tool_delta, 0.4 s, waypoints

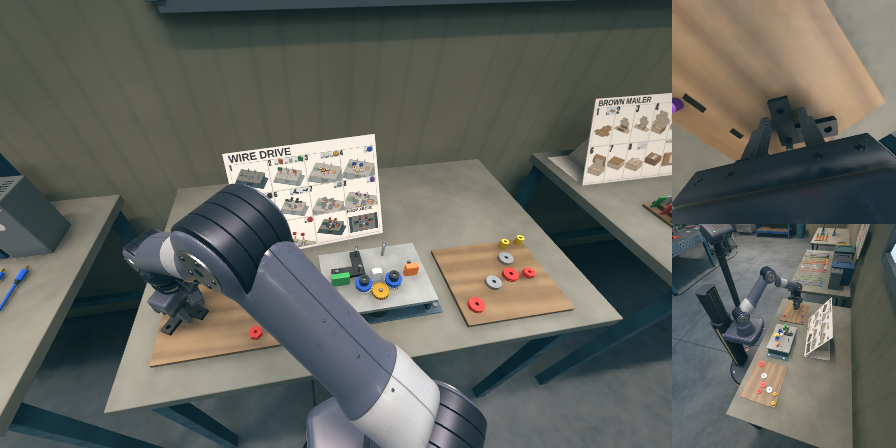R -348 650 338, 0 100 -1, -30 -1 -95, 40. Base. Head -10 46. Camera 677, 0 72 70, 100 0 0

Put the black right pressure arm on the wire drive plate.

R500500500501500500460 B500500500
